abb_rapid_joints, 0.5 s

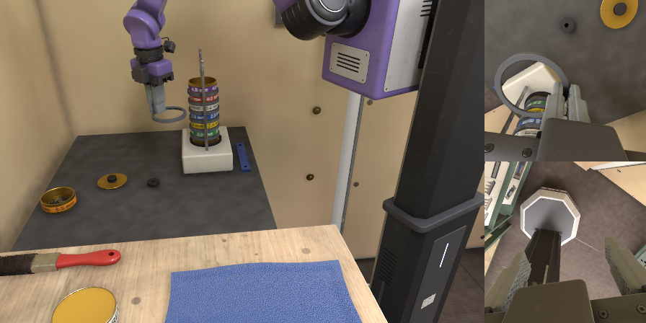R joints 155 31 56 136 -23 -74 77, 290 -80 1126, 0 0 -100, 34 -94 0, 94. L joints 151 18 -34 115 18 -37 82, 376 478 984, 2 -3 -100, 89 46 0, 8. Torso joints 825. Base. Camera -528 729 1339, 76 -42 -49, -48 -88 -1
T_ROB_R: MoveAbsJ [154.5,30.8,56.0,136.0,-23.1,-73.9,76.9], vmax, fine, tool0;
T_ROB_R: g_MoveTo 94.0;
T_ROB_L: MoveAbsJ [150.8,18.4,-33.8,115.0,17.9,-36.5,81.5], vmax, fine, tool0;
T_ROB_L: g_MoveTo 8.0;
Set_torso [824.7];
Set_base [0.0,0.0,0.0];

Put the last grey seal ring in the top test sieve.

T_ROB_R: MoveAbsJ [154.5,30.9,56.0,136.0,-23.1,-73.9,76.9], vmax, fine, tool0;
T_ROB_L: MoveAbsJ [154.5,4.3,-24.7,111.7,26.2,-51.1,97.6], vmax, fine, tool0;
T_ROB_L: g_MoveTo 6.1;
Set_base [0.0,-0.1,0.0];
